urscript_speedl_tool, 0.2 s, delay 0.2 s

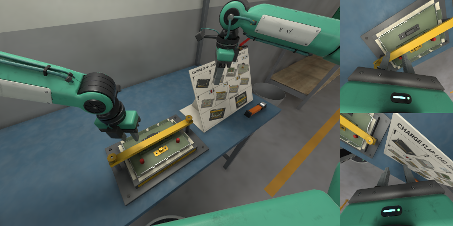R 186 285 477, 0 100 0, 20 0 98, 40. L -137 387 268, 11 99 13, 99 -10 -10, 35. Base. Head -10 45. Camera 1396, 0 71 70, 100 0 0

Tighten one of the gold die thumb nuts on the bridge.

speedl(in_tool([0.001, -0.002, -0.001, 0.00, 0.00, 0.00]), a=5) # right
rq_move(162) # right
speedl(in_tool([0.227, 0.165, 0.084, -0.73, 0.47, 0.66]), a=5) # left
rq_move(173) # left
set_base([0.000, 0.000, 0.00])
set_head([0.00, 0.00])
